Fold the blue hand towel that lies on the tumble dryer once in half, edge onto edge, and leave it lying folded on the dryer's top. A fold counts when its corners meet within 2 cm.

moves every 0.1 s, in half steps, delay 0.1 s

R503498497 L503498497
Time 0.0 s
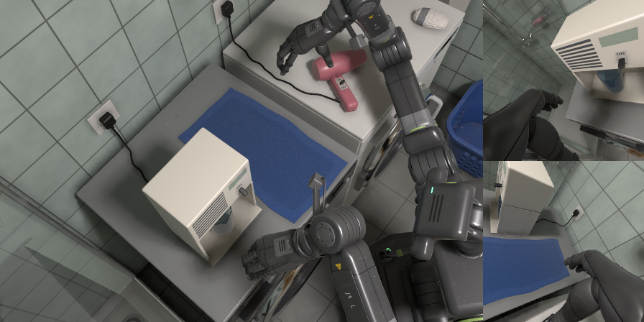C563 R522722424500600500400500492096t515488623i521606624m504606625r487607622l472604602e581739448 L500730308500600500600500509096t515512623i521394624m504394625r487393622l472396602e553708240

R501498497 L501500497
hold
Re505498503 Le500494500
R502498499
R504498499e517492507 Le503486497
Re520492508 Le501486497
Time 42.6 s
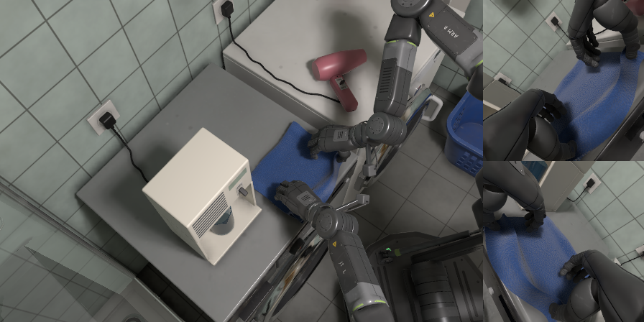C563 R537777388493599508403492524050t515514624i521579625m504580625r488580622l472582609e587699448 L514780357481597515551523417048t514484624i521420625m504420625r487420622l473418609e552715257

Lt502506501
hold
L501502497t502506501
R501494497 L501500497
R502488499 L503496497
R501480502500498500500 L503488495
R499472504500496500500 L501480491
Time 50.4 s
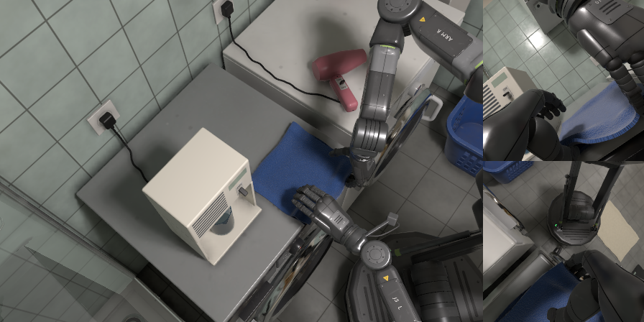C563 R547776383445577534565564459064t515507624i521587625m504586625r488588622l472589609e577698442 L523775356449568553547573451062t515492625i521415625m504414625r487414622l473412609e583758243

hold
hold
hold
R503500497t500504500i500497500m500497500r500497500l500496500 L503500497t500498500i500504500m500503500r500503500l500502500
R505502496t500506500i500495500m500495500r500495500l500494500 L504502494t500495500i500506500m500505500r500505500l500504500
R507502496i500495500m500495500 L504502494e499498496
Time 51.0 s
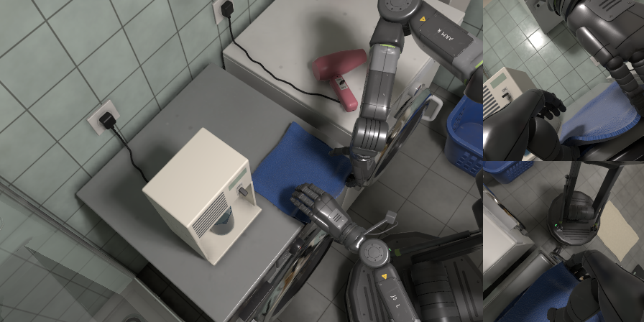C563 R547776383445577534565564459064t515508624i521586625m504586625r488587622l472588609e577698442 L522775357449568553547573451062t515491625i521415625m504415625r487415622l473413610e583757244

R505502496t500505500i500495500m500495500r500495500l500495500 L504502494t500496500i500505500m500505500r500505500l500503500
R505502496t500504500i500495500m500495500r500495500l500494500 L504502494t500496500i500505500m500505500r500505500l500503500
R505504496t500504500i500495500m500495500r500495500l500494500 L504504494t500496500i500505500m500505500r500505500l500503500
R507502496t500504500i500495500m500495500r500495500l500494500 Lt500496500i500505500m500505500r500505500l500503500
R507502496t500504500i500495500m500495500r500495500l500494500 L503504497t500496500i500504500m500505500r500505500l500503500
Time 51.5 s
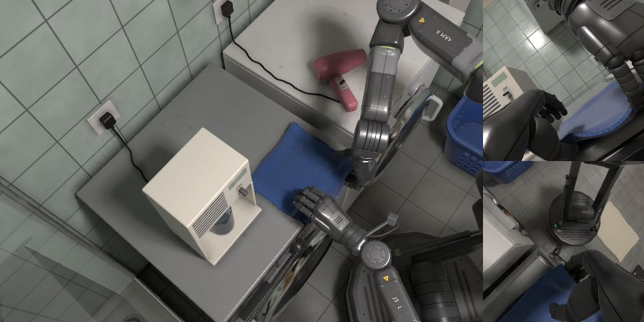C563 R548777382445577534565564459048t515515624i521578625m504578625r488579622l472578609e577699442 L523776355449568553547573451047t515485625i521424625m504423625r487423622l473419610e583758243

R505502496t500504500i500495500m500495500r500495500l500494500 L503504495t500496500i500504500m500505500r500505500l500503500
R505504496t500504500i500495500m500495500r500495500l500495500 L504504494t499495500i500504500m500505500r500505500l500503500
R505502496t500504500i500495500m500495500r500495500l500495500 L504502494t499495500i500504500m500505500r500505500l500503500
R507502496t500505500i500495500m500495500r500495500l500495500 L505502496t500495500i500504500m500505500r500505500l500503500
R504502494t500505500i500495500m500495500r500495500l501495500 L505502496t500494500i500504500m500505500r500505500l500504500
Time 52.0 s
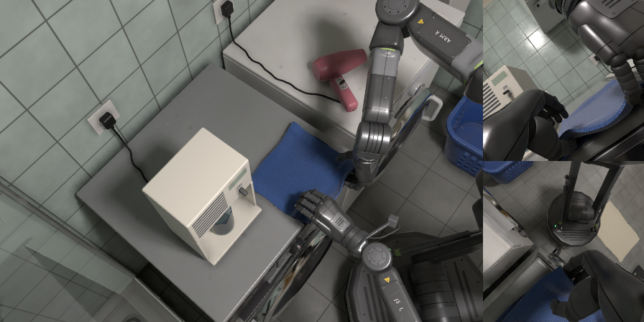C563 R549778382445577534565564459035t515521625i521570625m504570625r488572622l472570609e576699441 L524777355449568553547573451034t515479625i521430625m504430625r487430622l473423610e585758242

R504504494t500505500i500495500m500495500r500495500l501495500 L505504496t500494500i500504500m500505500r500505500
R505502496t500505500i500495500m500495500r500495500l500495500 L504504494t500494499i500504500m500505500r500505500l500504500
R505502496t500505500i500495500m500495500r500495500l500495500 L503504495t500494500i500504500m500505500r500505500l500504500
R507502496t500505500i500495500m500494500r500495500l500495500 L503502495t500495500i500504500m500505500r500505500l500504500
R504502494t500505500i500495500m500494500r500495500l500495500 L504502494i500504500m500505500r500505500l500505500
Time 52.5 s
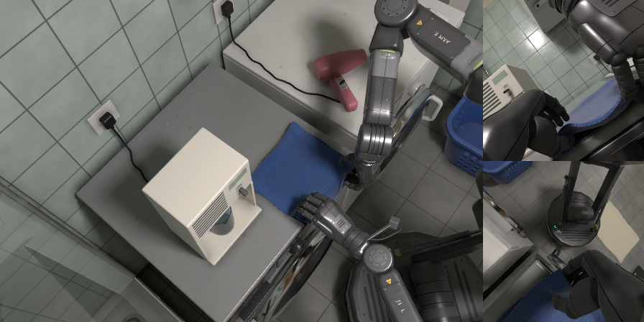C563 R550779381445577534565564459020t515528625i521563625m504563626r488564622l472562609e576700441 L524778354449568553547573451018t515471624i521436625m504438625r487438622l472429610e586759242

R505502496t500505500i500495500m500494500r500495500l500495500 L504504494t500495500i500504500m500505500r500505500l500505500
R505502496t500505500i500494500m500494500r500495500l500495500 L504504494t500495500i500504500m500505500r500505500l500506500
R507504496t500505500i500494500m500494500r500495500l500495500 L503504495t500495500i500505500m500505500r500505500l500506500
Rt500505500i500494500m500494500r500495500l500495500 L503502495t500495500i500505500m500505500r500506500l500506500
R503500497t500506499i500494499m500494499r500495500l500495500 L503500497t500495500i500505500m500506500r500506500l500506500
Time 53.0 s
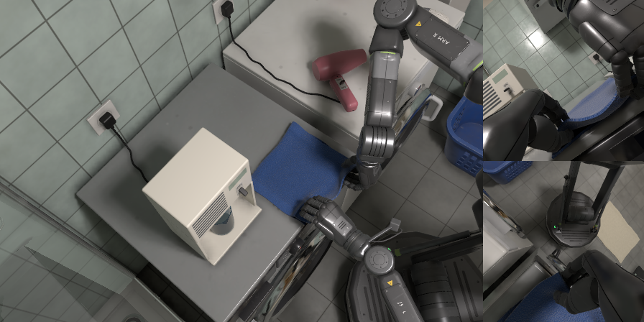C563 R551780380445577534565564459004t515535625i521555626m504554626r488556622l472554609e575701441 L525779353449568553547573451005t515464625i521442625m504446626r487445622l472437610e587760241

R501498497t500507499i500493498m500494499r500495500 Lt500493500i500505500m500506500r500506500l500506500
Rt500507498i500496498m500497498r500494500 Lt500491499i500506500m500506499l500506500
Rt501515495i499492497m500495497 Lt500495498i500507498l500506500
Rt502523492i498488496m501492496 Lt500493498i500507498l501507499
Rt502525491i498486495m501491496 Lt501485495i500508497m501507496
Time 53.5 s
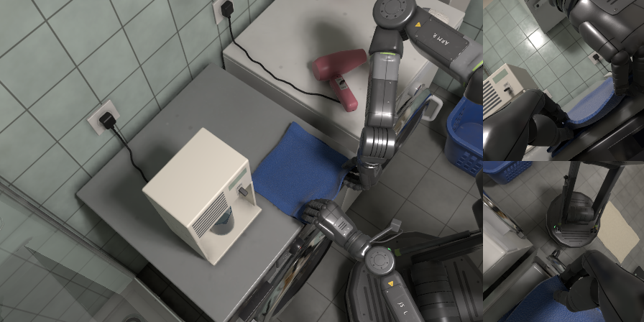C563 R551780380445577534565564459002t515535625i522553626m504552627r488549622l472549609e575701440 L525779353449568553547573451002t515464626i521445627m503448628r487453622l472445610e588760241

Lt502476492i499510496m502509495
Lt503471489i499513495m502510495l500501500
Rm501490495
hold
R500488500 L500488500500498500500
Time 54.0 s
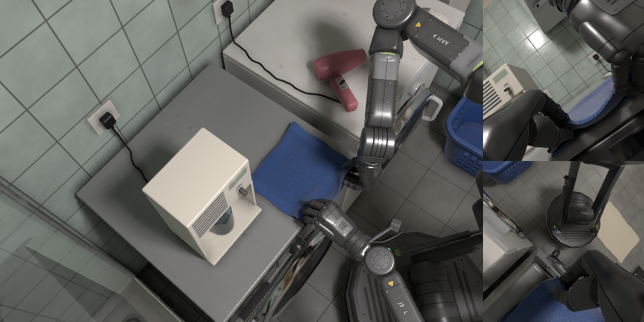C563 R551780380445577534565564459001t515536625i520551626m504552627r488547622l472549609e575701440 L525780353449568553547573451001t516464626i522448626m505448628r487453622l472451609e588760241

R499472503 L500472500
R494448508499500498500 L499446504500498500500
R488428515501500496500 L496424508499496503500e450460496
R478416522498500494500 L490414514498496501500
R469416527498500494500 L483416518498498501500
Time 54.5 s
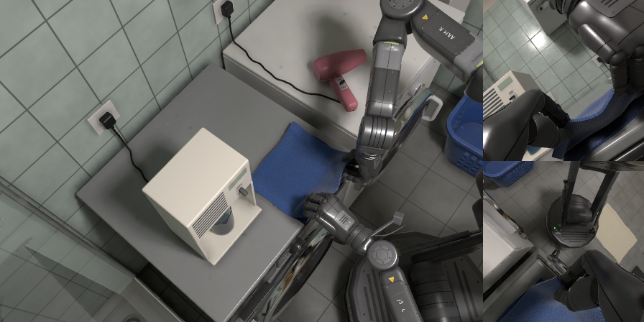C563 R550770382446578533566563459001t515536625i520551626m504552627r488547622l472549609e578698443 L525769354447568551548573451001t516464626i522448626m505448628r487453622l472451609e582756241

R460422530 L473422522497498499500
R452424533499500496500 L467424526496498501500
R450426534498500494500e518474509 L461426528e441444532
R449428536498500494500e513474506 L458428531498498501500e444440536
R449428536498500494500 L454428532498496501500
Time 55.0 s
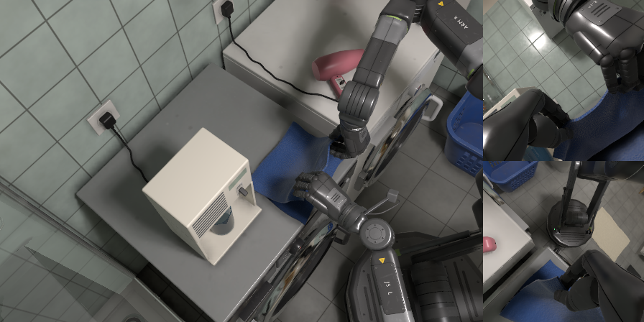C563 R540752390450581531569559458001t515536625i520551626m504552627r488547622l472549609e584691446 L517751361447569549548572450001t516464626i522448626m505448628r487453622l472451609e569744246

R450430538498502494500 L453428537496496501500
R449432538496502495500 L451432537496496501500
R446436539496500495500 L446434541496496501500
R443442543498500494500 L443444543e465438554
R438450546498500494500 L438450546e465426558
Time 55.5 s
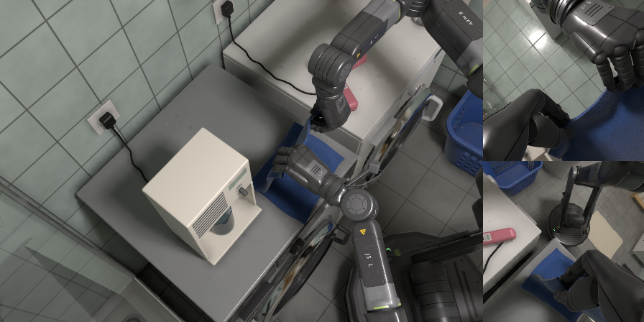C563 R529738399454584529571555455001t515536625i520551626m504553627r488547622l472549609e585687446 L507737369445570545549571450001t516464626i522448626m505448628r487453622l472451609e558731257

R438460546498500494500 L439462546e468418555
R439468544 L441468543e476422554
R449476536499500498500 L451476536
R461484528 L463482527
R478490516500500500500 L478490516
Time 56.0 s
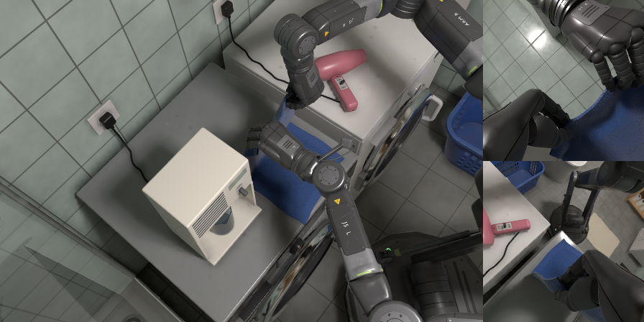C563 R513729411457586527573550454001t515536625i520551626m504553627r488547622l472549609e580684443 L491728381445570545550571450001t516464626i522448626m505448628r487453622l472451609e552714270

R492494507
L499496498
hold
hold
hold
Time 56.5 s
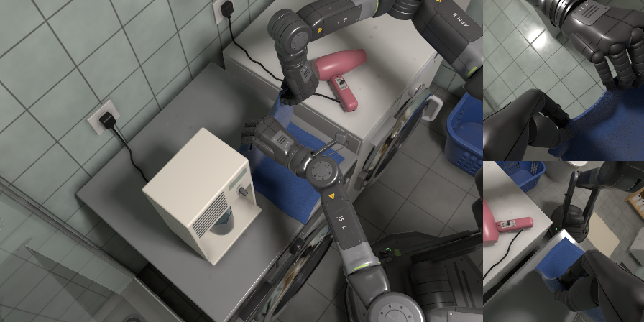C563 R511729413457586527573550454001t515536625i520551626m504553627r488547622l472549609e578684442 L489728383445570545549571450001t516464626i522448626m505448628r487453622l472451609e552712273

L504498499498500501500
hold
hold
hold
hold
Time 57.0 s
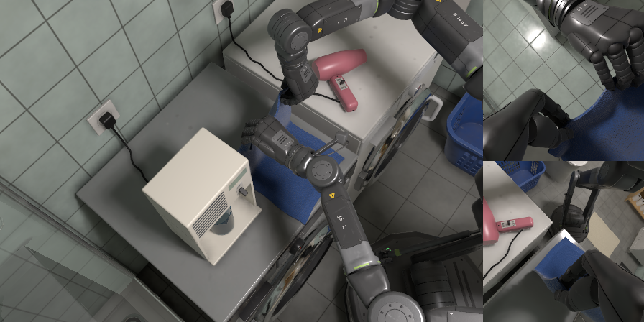C563 R511729413457586527573550454001t515536625i520551626m504553627r488547622l472549609e578684442 L489728383445571544549571449001t516464626i522448626m505448628r487453622l472451609e552712273

hold
hold
hold
hold
hold
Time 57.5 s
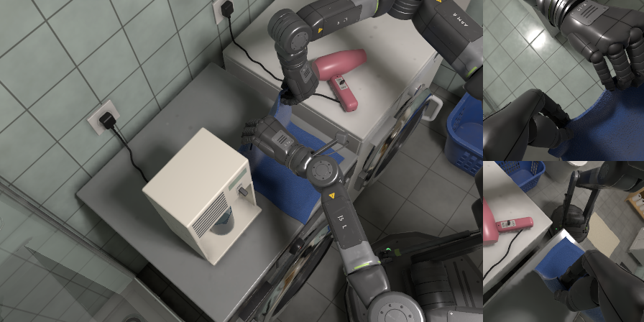C563 R511729413457586527573550454001t515536625i520551626m504553627r488547622l472549609e578684442 L489728383445571544549571449001t516464626i522448626m505448628r487453622l472451609e552712273

hold
hold
hold
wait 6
R491512505 L493510504
R481524513 L483524512
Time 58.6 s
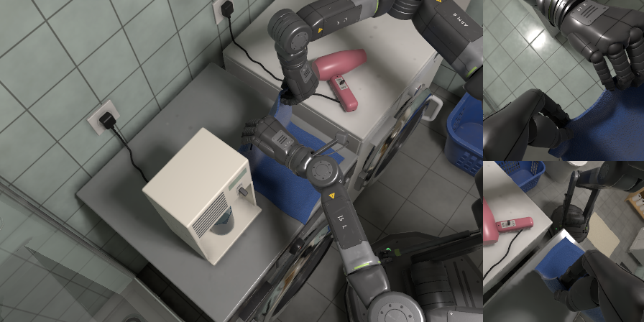C563 R511729413457586527573550454001t515536625i520551626m504553627r488547622l472549609e578684442 L489728383445571544549571449001t516464626i522448626m505448628r487453622l472451609e552712273

R479534513 L482534515
R484532510 L487532511
R493528504500500500500 L496528506
R500524500 L499524498
R508520493499500498500 L508518493498500501500
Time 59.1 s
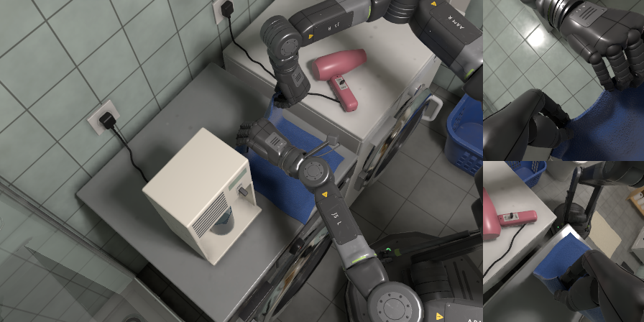C563 R507737416458587527574550454001t515536625i520551626m504553627r488547622l472549609e576686441 L485736386445571544549571449001t516464626i522448626m505448628r487453622l472451609e554717278

R517516488 L516516486497500499500
R529514480497500499500 L529514480
R537512473497500499500e516500511 L539514472499500498500e498508463
R545510466497500497500 L547512465497500499500e498510456
R551512462499500496500 L551512462497500497500e499510454
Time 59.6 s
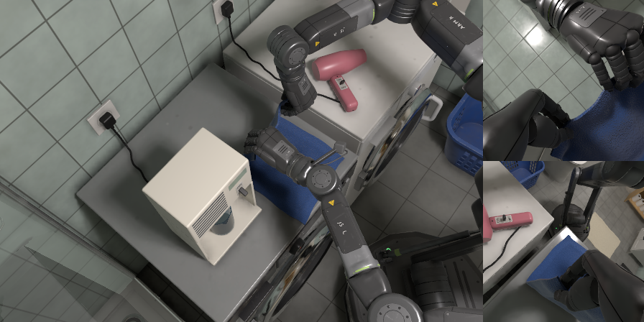C563 R512741412459587526574549454001t515536625i520551626m504553627r488547622l472549609e578687442 L491740382445572543550569448001t516464626i522448626m505448628r487453622l472451609e555720274

R550516462499500496500 L550518462e502516457
R549522464496500495500 L547522465496500495500e504514461
R547528465496500493500 L545528466496502493500e506514462
R547536465496500493500 L547536465496502493500e508516461
R547542463496500493500 L549542463496502493500e510520461
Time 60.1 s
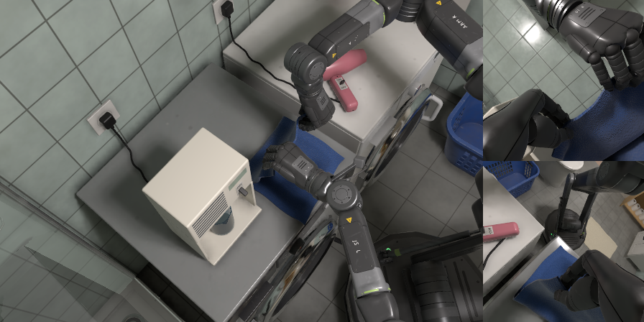C563 R522746404462589524576545453001t515536625i520552626m504553627r488547622l472549609e581688444 L501745374448574541552567446001t516464626i522448626m505448628r487453622l472451609e555723263

R547546463495500491500 L546546461495502491500
R544544466495500491500 L541544465495502491500
R539542470495500491500 L539542470495502491500
R535542473495500491500 L535542473495502491500
R532542475495500491500 L530542475495502491500
